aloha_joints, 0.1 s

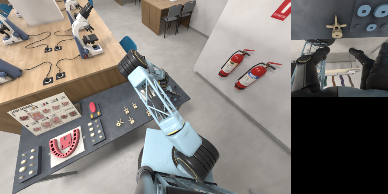R joints -50 66 -46 107 34 53 42, 564 63 113, -35 -36 -87, 59 -80 9, 59, tips 0 -42 176, 30 122 159, 0 40 178, -30 125 157. Torso joints 580. Camera 9 215 998, 54 9 -84, 16 -99 0
[-0.873, 1.145, -0.804, 1.872, 0.594, 0.927, 0.726, 0.39, 0.000, -0.042, 0.176, 0.030, 0.122, 0.159, 0.000, 0.040, 0.178, -0.030, 0.125, 0.157, 0.580]

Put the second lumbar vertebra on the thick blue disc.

[-0.892, 1.191, -0.772, 1.884, 0.585, 0.851, 0.679, 0.39, 0.000, -0.043, 0.176, 0.030, 0.124, 0.157, 0.000, 0.041, 0.178, -0.030, 0.124, 0.157, 0.580]
